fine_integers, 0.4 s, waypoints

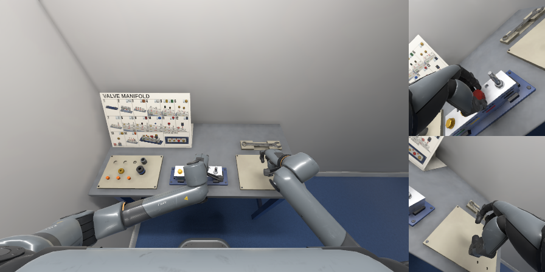R 434 -270 147, -1 0 -100, 100 1 -1, 16, tips 17 24 107, 26 69 109, 6 44 75, -13 40 66. L 449 2 84, 1 -1 -100, -100 10 -1, 28, tips 22 -25 123, 25 -68 125, 6 -71 125, -14 -43 56. Base. Head 0 52. Camera 126 -1 752, 62 0 -78, 0 -100 0
43359,-27000,14716,-22064,-22228,106,1557,1707,2398,10749,2593,6854,10911,560,4355,7470,-1311,4020,6622,44893,225,8399,-21082,23274,-144,2813,2221,-2472,12319,2540,-6766,12461,560,-7105,12465,-1354,-4251,5607,0,0,0,2,9000

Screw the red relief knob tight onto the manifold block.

43296,-27018,14688,-22067,-22233,112,1610,1706,2390,10750,2608,6856,10907,560,4361,7394,-1326,4018,6632,44945,493,12394,-21108,23233,-109,5526,1723,-1137,12325,2692,-8216,12474,560,-8254,12485,-1340,-3954,6437,-3,0,8,18,8995
